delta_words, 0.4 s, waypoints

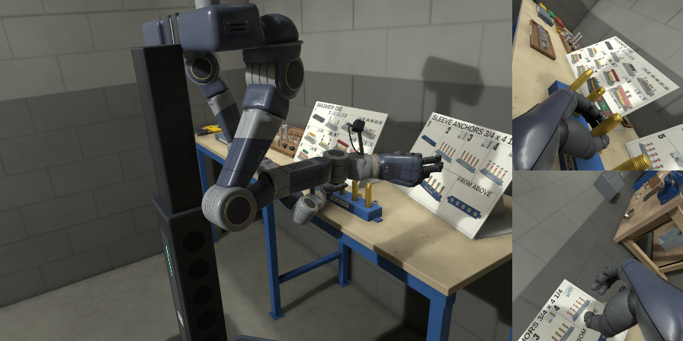R 403 335 874, 82 10 57, 57 1 -82, 34, tips 15 22 124, 23 72 126, 7 72 126, -10 40 66, -21 39 59. L 256 522 1179, 93 9 36, 36 2 -93, 13, tips 16 -33 125, 24 -60 125, 7 -61 125, -10 -43 56, -22 -42 51. Base. Camera 595, -3 35 93, 100 8 0

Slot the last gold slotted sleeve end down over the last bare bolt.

R right 0 close 1t500500501r500500500l501500500 L left 1 down 2 close 13t501489497i499506498m500503499r500501500l501501501
